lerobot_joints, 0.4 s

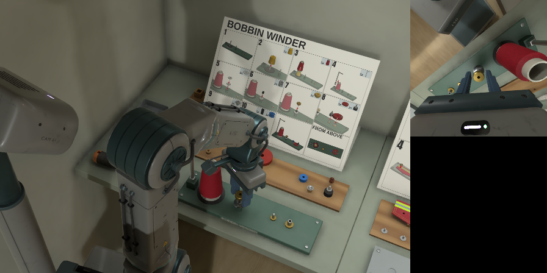R joints -1 -7 -20 136 -3 50 -157, 330 -101 68, 0 0 -100, 65 76 0, 34. Torso joints 355. Base. Camera -419 -249 1046, 66 21 -72, 31 -95 1
{"j1.pos": -1.0, "j2.pos": -6.8, "j3.pos": -20.0, "j4.pos": 136.3, "j5.pos": -3.2, "j6.pos": 50.1, "j7.pos": -156.5, "grip.pos": 31, "t1.pos": 355.4, "forward.pos": 0.0, "left.pos": 0.0, "turn_left.pos": 0.0}

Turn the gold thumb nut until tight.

{"j1.pos": 1.2, "j2.pos": -6.6, "j3.pos": -18.0, "j4.pos": 136.3, "j5.pos": -2.8, "j6.pos": 50.1, "j7.pos": -133.5, "grip.pos": 11, "t1.pos": 355.4, "forward.pos": 0.1, "left.pos": 0.0, "turn_left.pos": 0.0}
